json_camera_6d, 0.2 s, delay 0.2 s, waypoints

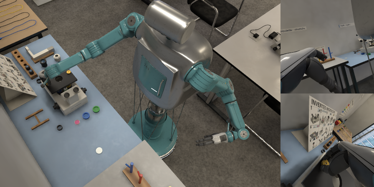R -586 -65 1547, -6 55 83, -75 -57 32, 17, tips 14 30 124, 22 60 125, 4 64 125. L 360 269 1428, -76 22 61, 60 -13 79, 96, tips 15 12 123, 21 -106 124, 4 -106 125. Base. Camera 1471, 6 -54 -84
{"right": {"position": [-0.586, -0.065, 1.547], "rotation": [-0.654, 0.610, -0.448, -0.754, -0.573, 0.321], "gripper": 0.017, "thumb": [0.014, 0.030, 0.124], "index": [0.022, 0.060, 0.125], "middle": [0.004, 0.064, 0.125]}, "left": {"position": [0.360, 0.269, 1.428], "rotation": [-0.252, -0.967, 0.028, 0.599, -0.134, 0.790], "gripper": 0.096, "thumb": [0.015, 0.012, 0.123], "index": [0.021, -0.106, 0.124], "middle": [0.004, -0.106, 0.125]}, "base": [0.000, 0.000, 0.000]}

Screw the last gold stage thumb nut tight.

{"right": {"position": [-0.586, -0.065, 1.546], "rotation": [-0.669, 0.600, -0.439, -0.741, -0.584, 0.331], "gripper": 0.000, "thumb": [0.021, 0.042, 0.121], "index": [0.021, 0.054, 0.123], "middle": [0.004, 0.058, 0.124]}, "left": {"position": [0.360, 0.268, 1.427], "rotation": [-0.256, -0.966, 0.031, 0.602, -0.134, 0.787], "gripper": 0.096, "thumb": [0.015, 0.012, 0.123], "index": [0.021, -0.106, 0.124], "middle": [0.004, -0.106, 0.125]}, "base": [0.000, 0.000, 0.000]}
